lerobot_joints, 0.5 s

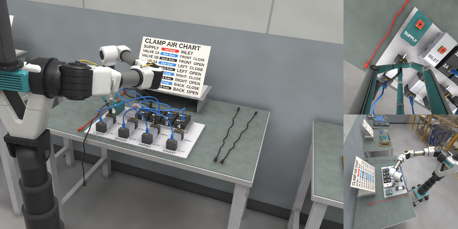R joints 73 30 -77 75 -105 90 -44, 594 -103 948, 0 1 -100, -5 -100 -1, 2, tips 0 -6 201, 5 3 199, -10 3 200. Torso joints 455. Base. Camera -934 -678 1803, 86 14 -48, 18 -98 5
{"j1.pos": 73.2, "j2.pos": 30.4, "j3.pos": -77.2, "j4.pos": 74.9, "j5.pos": -105.1, "j6.pos": 89.7, "j7.pos": -44.0, "grip.pos": 1, "thumb_x.pos": 0.0, "thumb_y.pos": -5.7, "thumb_z.pos": 200.7, "index_x.pos": 4.9, "index_y.pos": 3.0, "index_z.pos": 199.4, "middle_x.pos": -9.8, "middle_y.pos": 3.1, "middle_z.pos": 200.4, "t1.pos": 455.5, "forward.pos": 0.0, "left.pos": 0.0, "turn_left.pos": 0.0}

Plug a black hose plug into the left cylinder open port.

{"j1.pos": 72.2, "j2.pos": 30.3, "j3.pos": -77.7, "j4.pos": 74.3, "j5.pos": -105.6, "j6.pos": 88.7, "j7.pos": -44.4, "grip.pos": 0, "thumb_x.pos": 0.0, "thumb_y.pos": 5.6, "thumb_z.pos": 196.6, "index_x.pos": -5.2, "index_y.pos": -3.2, "index_z.pos": 195.8, "middle_x.pos": 4.1, "middle_y.pos": -2.4, "middle_z.pos": 195.7, "t1.pos": 455.2, "forward.pos": 0.0, "left.pos": 0.2, "turn_left.pos": 0.0}
